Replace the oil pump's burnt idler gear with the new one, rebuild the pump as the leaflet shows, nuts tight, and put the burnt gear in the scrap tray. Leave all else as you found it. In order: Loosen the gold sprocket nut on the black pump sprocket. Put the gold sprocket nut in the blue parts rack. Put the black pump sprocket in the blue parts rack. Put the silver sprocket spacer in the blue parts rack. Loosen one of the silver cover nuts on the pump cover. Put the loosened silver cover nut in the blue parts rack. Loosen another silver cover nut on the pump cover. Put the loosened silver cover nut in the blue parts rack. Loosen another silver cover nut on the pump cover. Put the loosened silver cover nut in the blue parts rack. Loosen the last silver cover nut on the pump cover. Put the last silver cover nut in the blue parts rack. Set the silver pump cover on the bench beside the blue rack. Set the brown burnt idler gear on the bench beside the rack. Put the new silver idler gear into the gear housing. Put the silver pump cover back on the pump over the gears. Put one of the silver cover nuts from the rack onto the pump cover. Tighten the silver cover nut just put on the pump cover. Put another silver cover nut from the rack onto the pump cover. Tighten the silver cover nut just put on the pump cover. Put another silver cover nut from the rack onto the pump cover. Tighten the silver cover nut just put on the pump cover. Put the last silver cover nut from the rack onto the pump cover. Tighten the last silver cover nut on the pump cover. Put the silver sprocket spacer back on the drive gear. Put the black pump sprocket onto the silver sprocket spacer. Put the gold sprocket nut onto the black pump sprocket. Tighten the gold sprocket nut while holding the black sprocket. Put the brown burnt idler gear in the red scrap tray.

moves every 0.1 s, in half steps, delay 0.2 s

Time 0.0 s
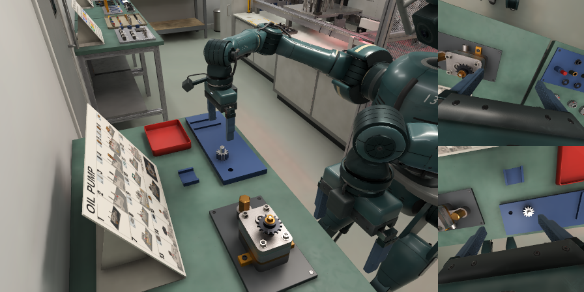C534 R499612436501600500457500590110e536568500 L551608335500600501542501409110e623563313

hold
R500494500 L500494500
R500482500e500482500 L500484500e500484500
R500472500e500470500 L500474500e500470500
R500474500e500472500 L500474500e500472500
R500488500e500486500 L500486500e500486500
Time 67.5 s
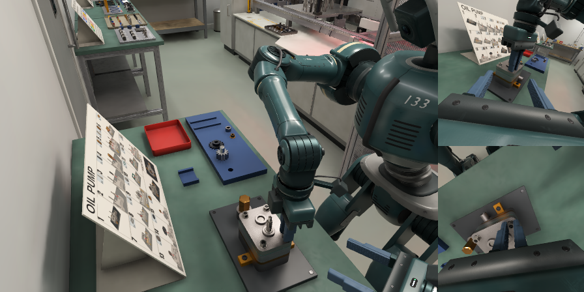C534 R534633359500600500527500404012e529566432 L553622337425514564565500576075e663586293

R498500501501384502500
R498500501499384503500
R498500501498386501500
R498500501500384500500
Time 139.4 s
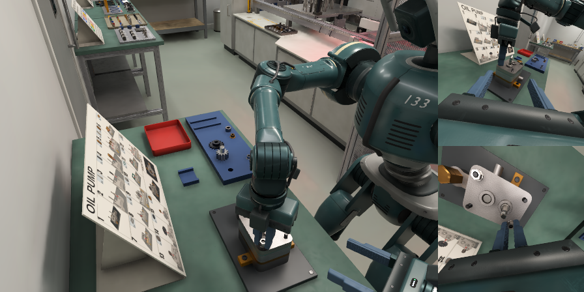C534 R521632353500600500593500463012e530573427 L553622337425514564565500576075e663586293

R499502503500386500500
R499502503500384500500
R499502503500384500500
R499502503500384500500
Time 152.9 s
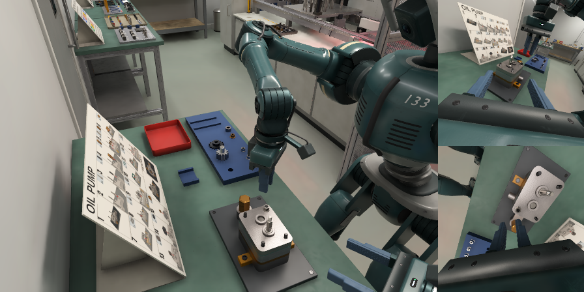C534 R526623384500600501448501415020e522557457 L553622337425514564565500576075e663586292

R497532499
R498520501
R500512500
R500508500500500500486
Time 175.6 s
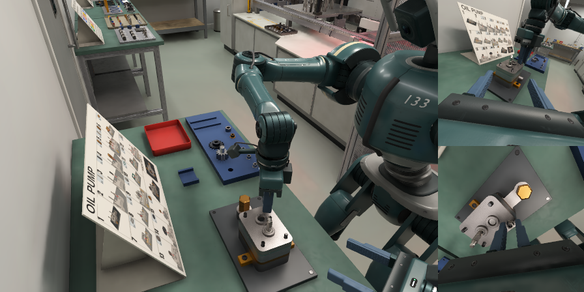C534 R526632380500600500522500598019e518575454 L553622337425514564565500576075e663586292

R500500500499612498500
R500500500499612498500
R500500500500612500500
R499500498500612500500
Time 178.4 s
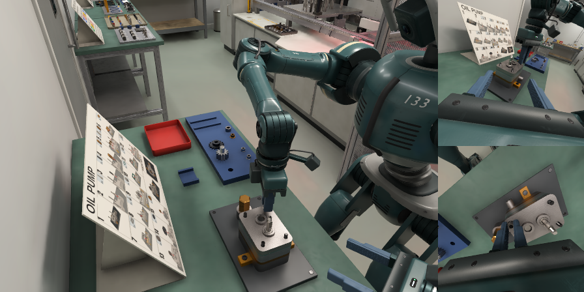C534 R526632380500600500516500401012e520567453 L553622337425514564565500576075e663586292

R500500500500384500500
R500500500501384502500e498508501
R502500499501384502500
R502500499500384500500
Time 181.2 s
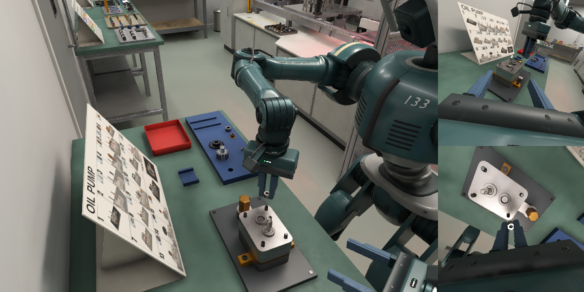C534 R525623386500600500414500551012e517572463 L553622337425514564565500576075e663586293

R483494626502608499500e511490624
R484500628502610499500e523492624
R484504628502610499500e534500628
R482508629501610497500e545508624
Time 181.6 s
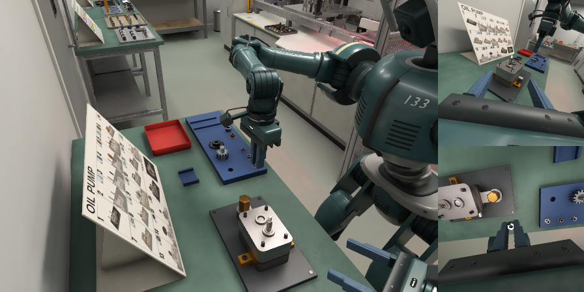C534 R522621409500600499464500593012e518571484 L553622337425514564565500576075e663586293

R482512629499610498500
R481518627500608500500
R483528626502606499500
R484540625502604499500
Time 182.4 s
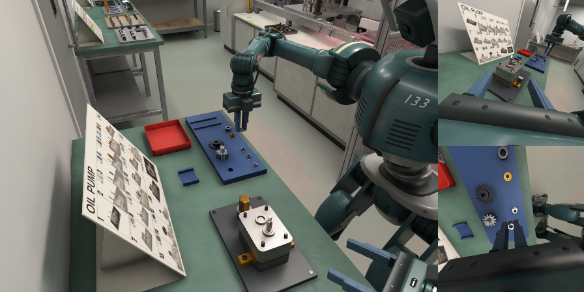C534 R516631463500600499596500530012e545581532 L553622337425514564565500576075e663586292

R498554513501510502500
R499536503
R499520498
R500512500
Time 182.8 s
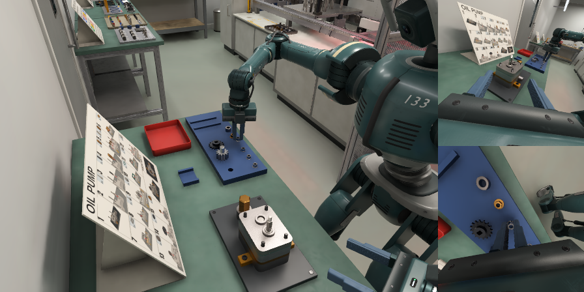C534 R515647473500600500600500502012e551585537 L553622337425514564565500576075e663586292

R502506499
R502504499499500498510
R502506499499500498508
hold
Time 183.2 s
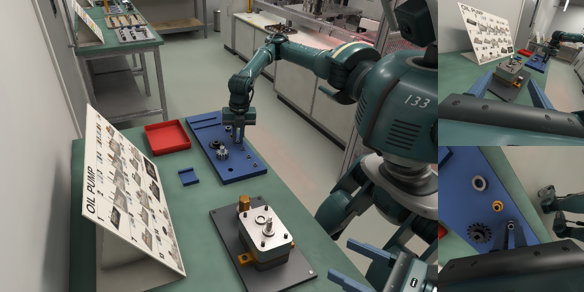C534 R515650472500600500600500502012e551585537 L553622337425514564565500576075e663586292

R500500500
hold
hold
R500474500
R500444496500500500503
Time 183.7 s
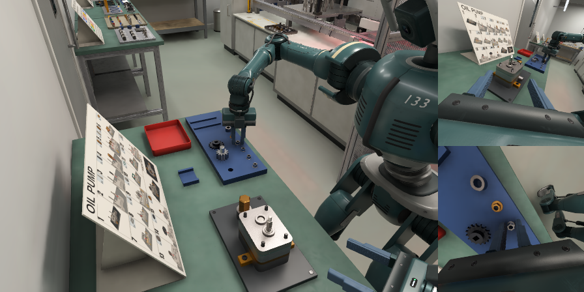C534 R515650472500600500600500502020e551585537 L553622337425514564565500576075e663586292

R502416478500498500500
R505400459500496500510e470472478 Le502500499
R507402430500494500500
R507416405500492500511
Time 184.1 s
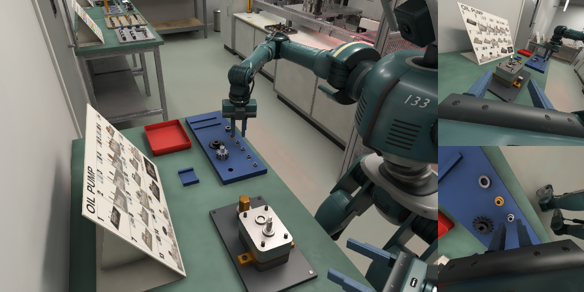C534 R515639471500600500600500503023e550584536 L553622337425514564565500576075e663586292

R509436388499490498500
R511450380497488499512
R513462374497488499500e433456395
R512474372499488498513e443458388
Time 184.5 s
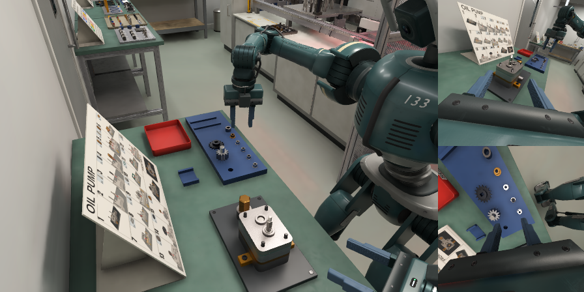C534 R516621452500600500600500509043e536575523 L553622337425514564565500576075e663586293

R511482371500488500500
R511486371498488501514
R513492370497486499500
R511498371497486499513
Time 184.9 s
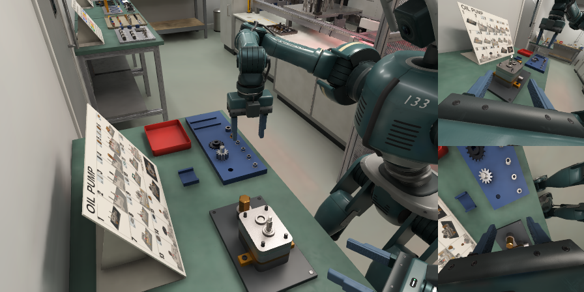C534 R519614424500600501598500518064e522566497 L553622337425514564565500576075e663586293

R511502371498488501500
R512504372498488501512
R510510373497488499500e516500379
R509518383497490499506
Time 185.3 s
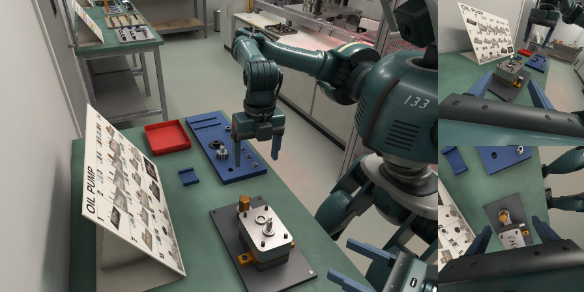C534 R521613395500600501596500528086e518564469 L553622337425514564565500576075e663586293

R506530412498492501500
R502544446498494501500
R497564474498496501500
R496576493
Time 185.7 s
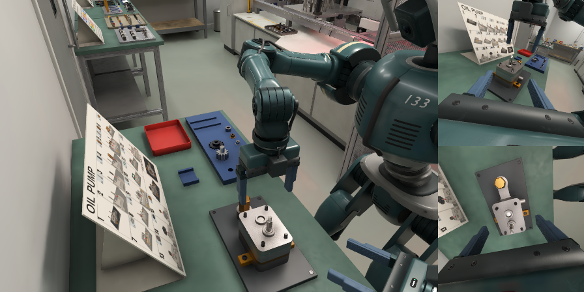C534 R523616370501600500594499535100e523565444 L553622337425514564565500576075e663586292

R498568501
R498550501
R498532501
R498520501
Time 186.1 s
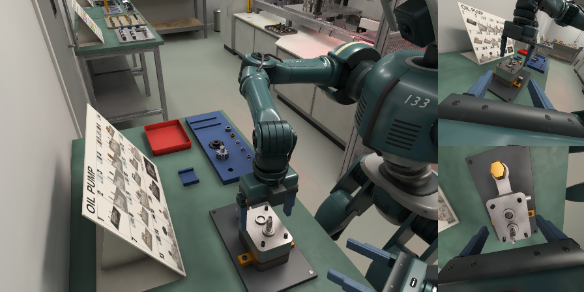C534 R523631367500600500593500537100e522573441 L553622337425514564565500576075e663586292

R500510500
R500506500500500500473
hold
hold
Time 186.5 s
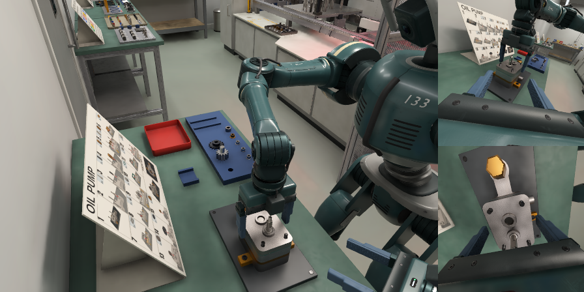C534 R523636367500600500593500537100e522576441 L553622337425514564565500576075e663586292

hold
hold
hold
hold
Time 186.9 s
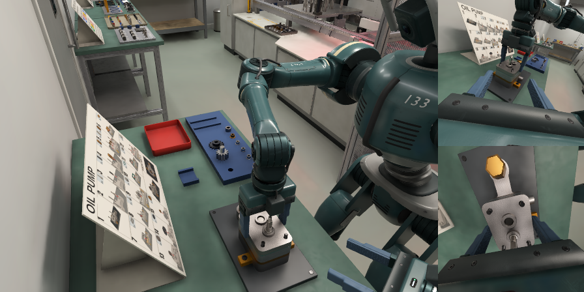C534 R523636367500600500593500537084e522576441 L553622337425514564565500576075e663586292

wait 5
R500476500
R498454501
R500440500
R500434500
R500436500
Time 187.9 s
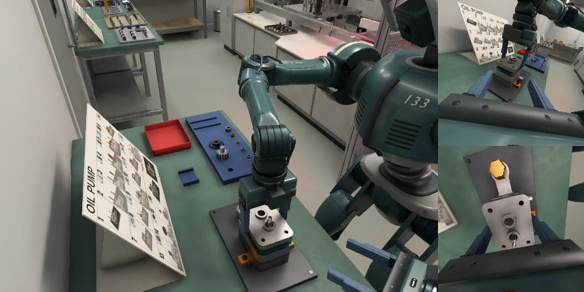C534 R523630367500600500593500537084e522574441 L553622337425514564565500576075e663586292

R498440505
R492450527
R484462554
R475474587
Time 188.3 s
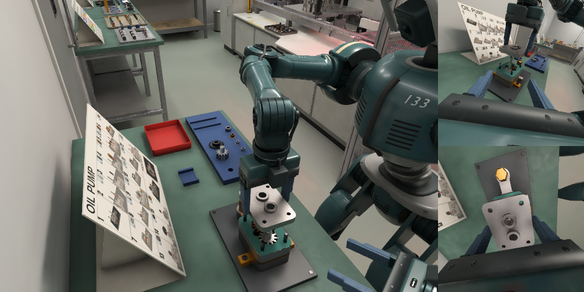C534 R523617368500600500593500537084e523567442 L553622337425514564565500576075e663586292

R468480611
R464486622
R464492625e494498622
R465496627501500502500
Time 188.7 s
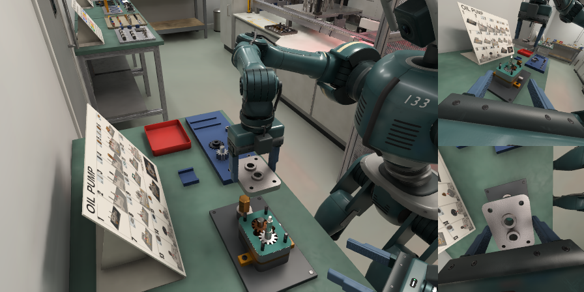C534 R517612389500600499593500537084e519564460 L553622337425514564565500576075e663586292

R465498627
R464498625
R463500628
R464504625502500499500
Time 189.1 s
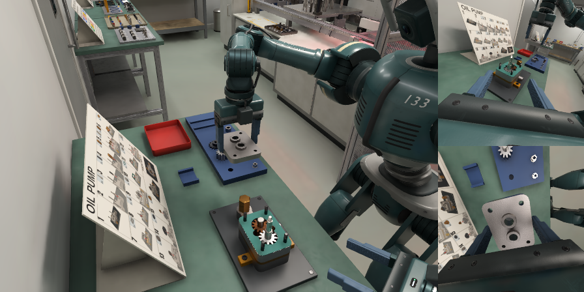C534 R509611417500600499593501537084e519566487 L553622337425514564565500576075e663586293

R465506627e544518597
R466508626503502501500e548518588
R466508626e552520579
R465512627
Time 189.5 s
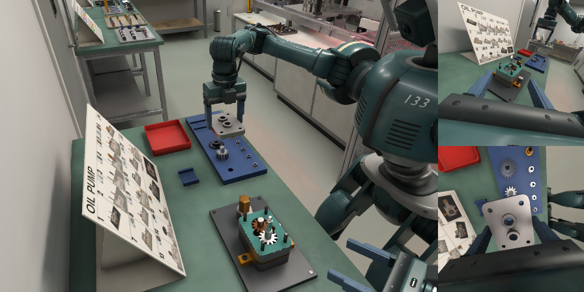C534 R502612444500600499593500537084e527570510 L553622337425514564565500576075e663586292

R465516624502500499500
R467522623
R468528620
R468536620
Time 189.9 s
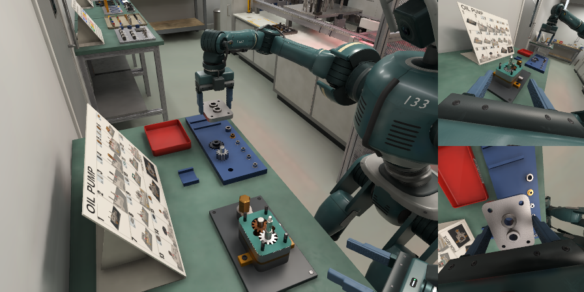C534 R494616472500600499593500537084e539576527 L553622337425514564565500576075e664586293

R468548616503500501500
R472564602
R476580586
R484584554
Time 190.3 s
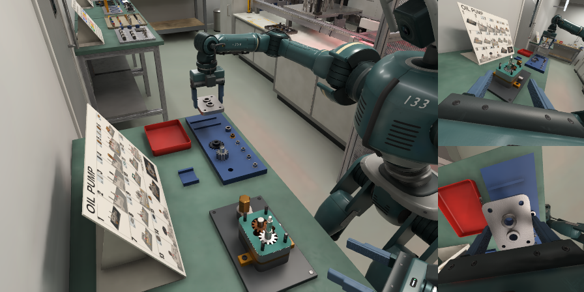C534 R487626497500600500593500537084e549582535 L553622337425514564565500576075e664586293

R491576525
R497556506
R500534500
R501518497
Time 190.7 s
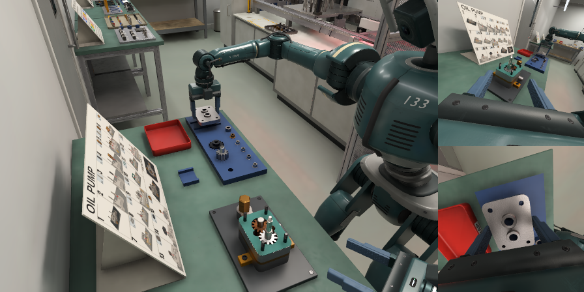C534 R484644508500600500593500536084e553585538 L553622337425514564565500576075e664586293

R501510497
R499504498
R500504500500500500516
hold
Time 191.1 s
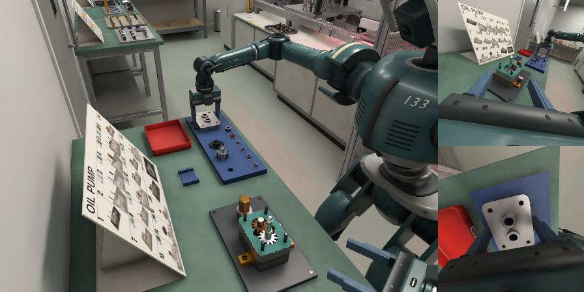C534 R485648508500600500593500536084e553585538 L553622337425514564565500576075e664586293

R500502500
hold
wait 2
R500476500
R502448492500500500496
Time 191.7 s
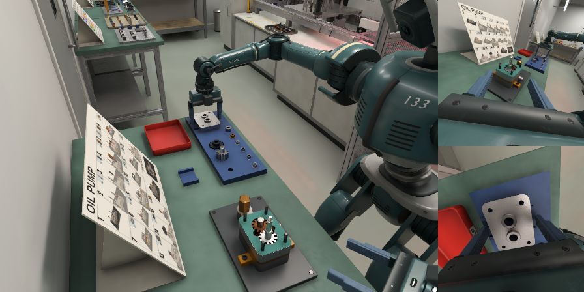C534 R484648508500600500593500536100e552585537 L553622337425514564565500576075e664586293

R509430466e498486496
R517424436500500500491e488484491
R524436407e476482481
R530452388500500500492
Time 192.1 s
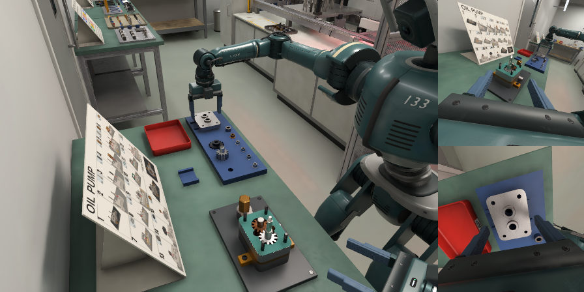C534 R485638504500600500593500537096e552584537 L553622337425514564565500576075e663586293

R531464378
R532474375499500498493
R534482374
R534486372497500499492e445474441
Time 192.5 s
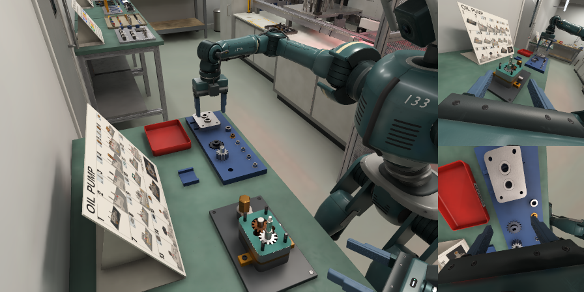C534 R492626478499600501593500537077e542579530 L553622337425514564565500576075e663586292

R534490372
R534490372498500501493
R535494373
R534496372497500499492
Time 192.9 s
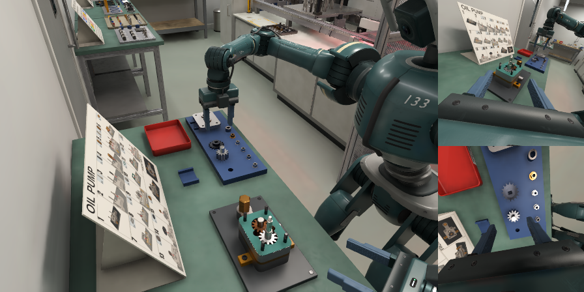C534 R499623453500600500593500536065e533575519 L553622337425514564565500576075e663586293

R534498372
R535500373497500499493e464482390
R535500373e474480386
R535500373497498499492
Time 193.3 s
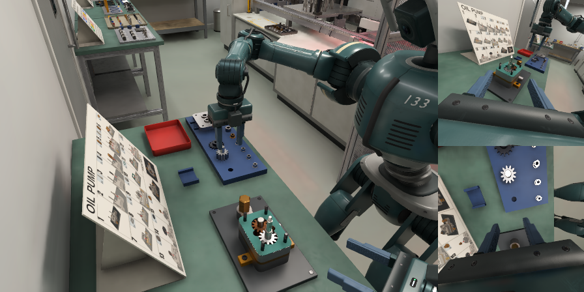C534 R507622425500600500593500536050e521572498 L553622337425514564565500576075e663586293

R535504373
R535508373500500500493
R536512378
R532518389
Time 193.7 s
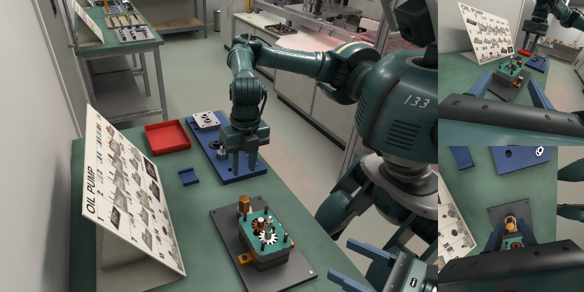C534 R514622397500600500593500537035e517569471 L553622337425514564565500576075e663586293

R521528418
R512536452497500499500
R503540480
R499542494498500501497
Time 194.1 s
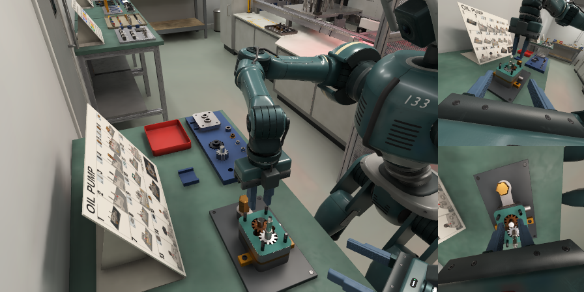C534 R521627373500600501593500537028e520572447 L553622337425514564565500576075e663586293

R497532499
R498518501
R498510501
R500506500
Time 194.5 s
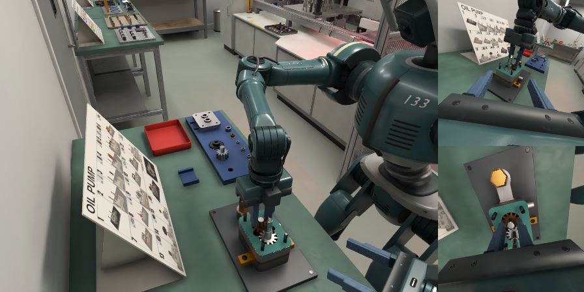C534 R522635370500600500593500537025e521576445 L553622337425514564565500576075e663586293

hold
hold
hold
R501502502500500500495
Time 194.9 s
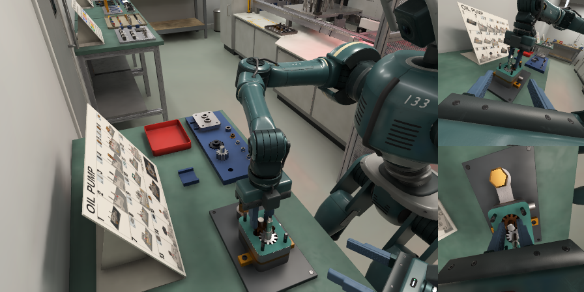C534 R522636371500600500593500537025e520577445 L553622337425514564565500576075e663586293

R501502502500500500483
hold
hold
hold
hold
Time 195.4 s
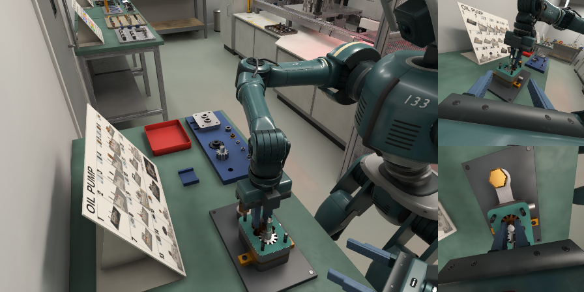C534 R522637371500600500593500537016e520577445 L553622337425514564565500576075e663586293

hold
R500480500
R500460500
R500444500
R500438500
R500436500
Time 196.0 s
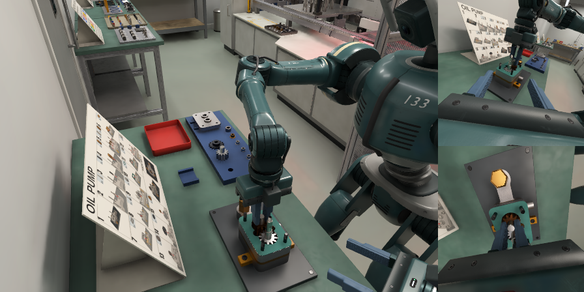C534 R522633371500600500593500537015e521575445 L553622337425514564565500576075e663586293

R500442504
R495448521
R487456543
R482468576
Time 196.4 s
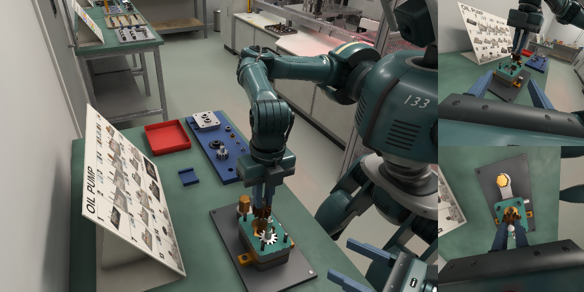C534 R522619371500600500593500537015e522568446 L553622337425514564565500576075e663586293

R475480605e483486605
R471490618
R472498620
R472506620
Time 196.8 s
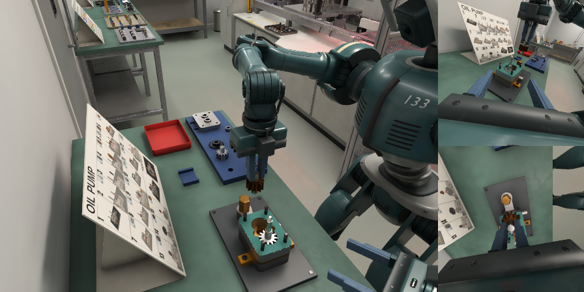C534 R518612387500600500593500537015e519565461 L553622337425514564565500576075e663586293

R471512621
R472524620503500501500
R475538612
R478554589e525528580
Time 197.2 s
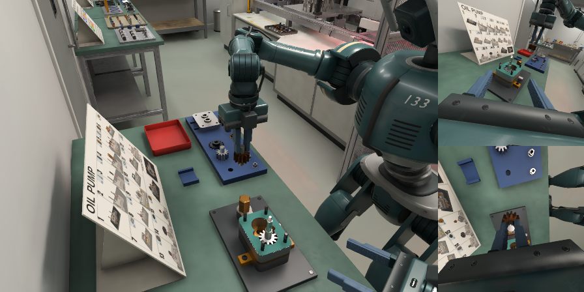C534 R512613414500600499593500537015e519568488 L553622337425514564565500576075e663586293

R485564563e522528561
R492554532e511520528
R498540513e503516510
R499524503
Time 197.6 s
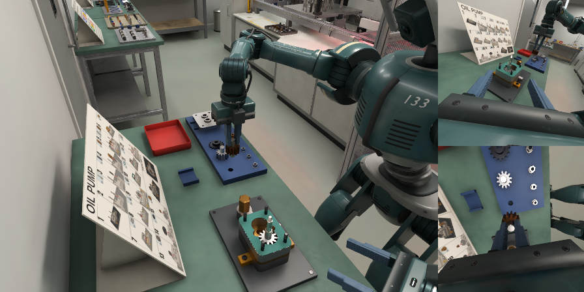C534 R508625434500600500593500537015e524574506 L553622337425514564565500576075e663586293

R500514500
R500506500
R500504500
hold
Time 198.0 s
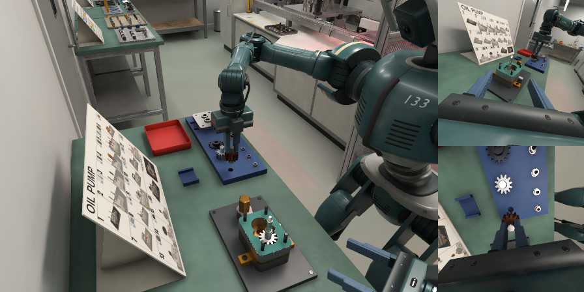C534 R508631435500600500593500537015e525577508 L553622337425514564565500576075e663586293

hold
hold
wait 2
R499512507
R499526514
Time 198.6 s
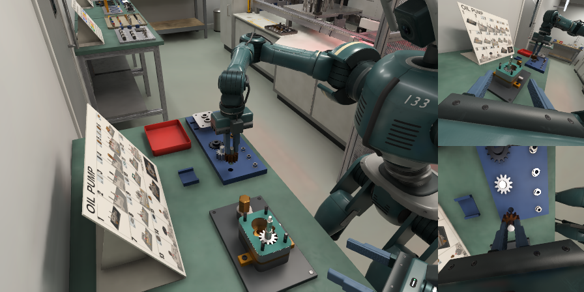C534 R508632435500600500593500537015e525577508 L553622337425514564565500576075e663586293

R499534510
R499536503
R500534500
R500526500
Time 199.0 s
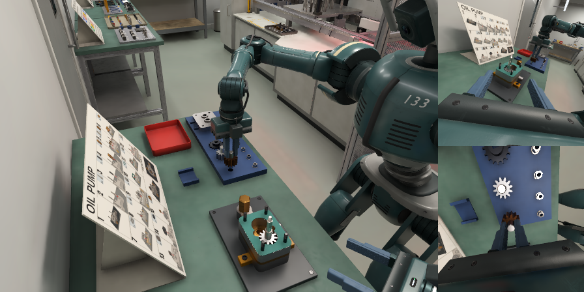C534 R507638437501600500593499537015e525579509 L553622337425514564565500576075e663586293

R500518500
R500510500
hold
hold
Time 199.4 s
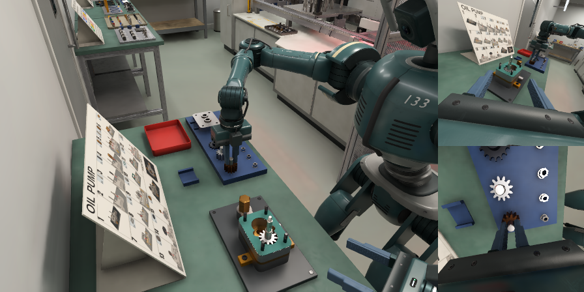C534 R507644437500600500593500537015e525582509 L553622337425514564565500576075e663586293

R500502500500500500511
hold
hold
hold
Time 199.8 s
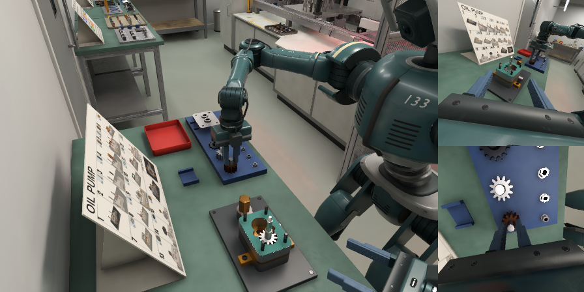C534 R507644437500600500593500537025e525582509 L553622337425514564565500576075e663586293

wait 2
R501478502
R500454504
R494442517
R484446536
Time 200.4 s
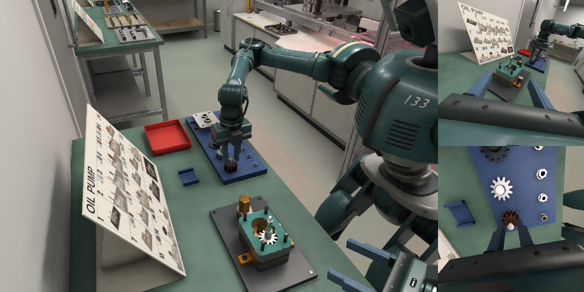C534 R507641437500600500593500537026e525582509 L553622337425514564565500576075e663586293

R474466560
R470490574e534498550
R477508558e526500536
R486520533
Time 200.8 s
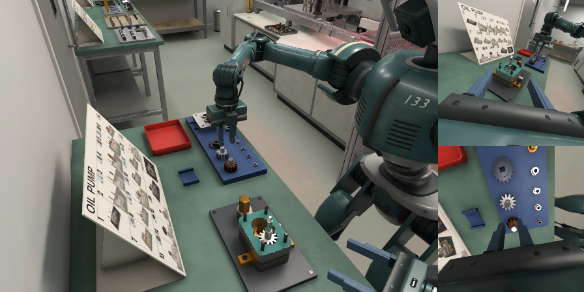C534 R503631447500600499593500537026e529579515 L553622337425514564565500576075e663586293

R493520513503500501500
R499516503
R502510499
R500506500
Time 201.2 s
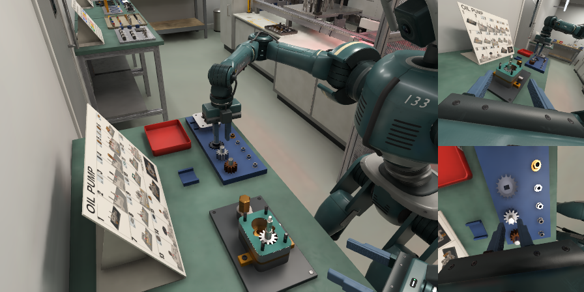C534 R500635453500600500593500537026e533580520 L553622337425514564565500576075e663586292

hold
hold
hold
R501514497
R503530496
